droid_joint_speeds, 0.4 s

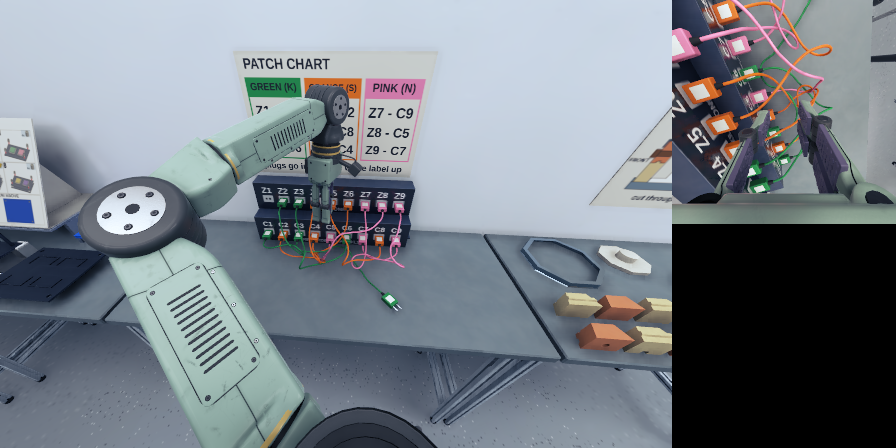R joints -70 114 80 88 65 105 71, 685 196 1022, -9 1 -100, -99 6 9, 36. Torso joints 619. Base. Camera 238 26 1360, 75 23 -62, 30 -95 0

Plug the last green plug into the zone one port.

[-0.15, 0.00, -0.09, 0.46, -0.14, -0.27, -1.96, 0.70, 0.001, 0.000, 0.000, 0.000]
